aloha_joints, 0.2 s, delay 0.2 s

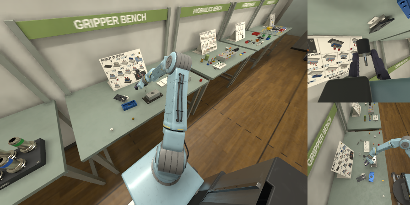R joints 49 48 28 93 44 42 55, 658 -199 119, 62 49 -61, -62 79 0, 27. Torso joints 455. Base. Camera 3 135 662, 54 -42 -73, -62 -78 0
[0.856, 0.832, 0.482, 1.619, 0.760, 0.729, 0.955, 0.37, 0.455, 0.000, 0.000, 0.000]

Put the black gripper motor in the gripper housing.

[1.044, 0.824, 0.457, 1.638, 0.557, 0.985, 0.791, 0.01, 0.455, 0.000, 0.000, 0.000]
